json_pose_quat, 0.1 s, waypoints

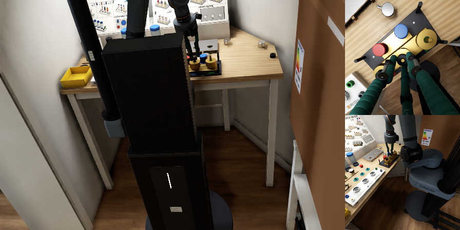R 453 -77 917, 17 -9 -98, 6 -99 10, 27. Base. Camera -930 -234 1632, 78 18 -60, 11 -98 -15
{"arm": {"position": [0.453, -0.077, 0.917], "rotation": [0.047, 0.995, 0.034, 0.084], "gripper": 0.027}, "base": [0.000, 0.000, 0.000]}

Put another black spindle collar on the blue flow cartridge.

{"arm": {"position": [0.453, -0.077, 0.915], "rotation": [0.046, 0.995, 0.034, 0.087], "gripper": 0.022}, "base": [-0.001, 0.000, 0.000]}
